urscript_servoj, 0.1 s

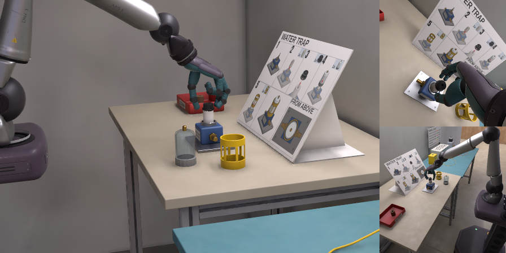R joints 5 18 3 103 5 22 -9, 580 2 111, -1 -2 -100, 100 6 -1, 42, tips 15 18 124, 24 75 125, 6 76 125, -10 41 66, -22 40 59. Torso joints 598. Base. Camera 137 -1566 494, 23 94 -26, 97 -25 -3
servoj([0.0824, 0.3220, 0.0505, 1.8061, 0.0804, 0.3769, -0.1653])
rq_move(143)
set_thumb([0.015, 0.018, 0.124])
set_index([0.024, 0.075, 0.125])
set_middle([0.006, 0.076, 0.125])
set_ring([-0.010, 0.041, 0.066])
set_little([-0.022, 0.040, 0.059])
set_torso([0.598])
set_base([0.000, 0.000, 0.0000])

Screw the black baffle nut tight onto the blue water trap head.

servoj([0.4611, 0.3940, 0.4087, 1.7371, 0.3291, 0.5015, -0.7852])
rq_move(142)
set_little([-0.021, 0.040, 0.059])
set_base([0.000, 0.000, -0.0001])
